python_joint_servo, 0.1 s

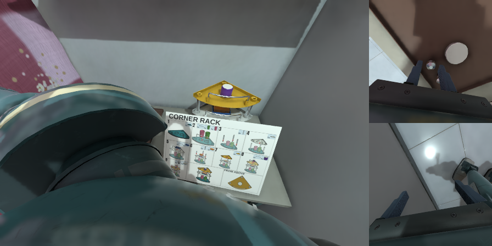R joints -14 24 -41 31 -127 8 -39, 32 -376 443, 1 -3 -100, -53 85 -3, 110. L joints 66 134 -129 117 -102 33 -107, 5 526 842, 0 0 -100, 100 -1 0, 38. Torso joints 457. Base. Head 52 46. Camera 79 63 1387, 43 55 -72, 78 -62 0
right.servo_j([-0.240, 0.417, -0.709, 0.535, -2.222, 0.146, -0.678])
right.gripper.move(0.110)
left.servo_j([1.155, 2.342, -2.247, 2.046, -1.783, 0.578, -1.870])
left.gripper.move(0.038)
torso.move(0.457)
base.move(0.000, 0.000, 0.000)
head.move(0.901, 0.801)

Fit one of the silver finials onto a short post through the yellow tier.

right.servo_j([-0.238, 0.418, -0.715, 0.531, -2.211, 0.143, -0.684])
left.servo_j([1.149, 2.304, -2.279, 2.027, -1.802, 0.535, -1.838])
